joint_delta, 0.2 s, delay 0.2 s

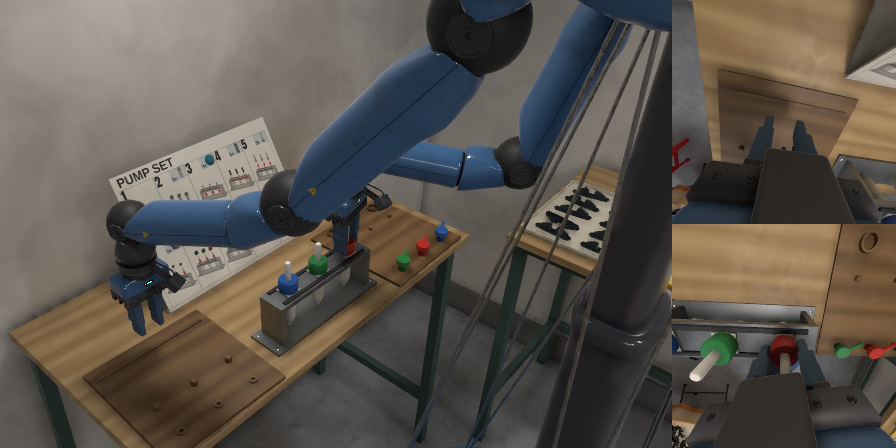R joints -31 9 88 0 -97 18, 430 -5 932, -1 -1 -100, 23 -97 1, 38. L joints 20 32 44 0 -76 -20, 573 394 887, 0 0 -100, 0 -100 0, 30. Torso joints 845. Base. Camera -261 859 1710, 53 -64 -55, -76 -65 2

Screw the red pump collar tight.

R501500499502501865497 L500501498500501500500 B500500500
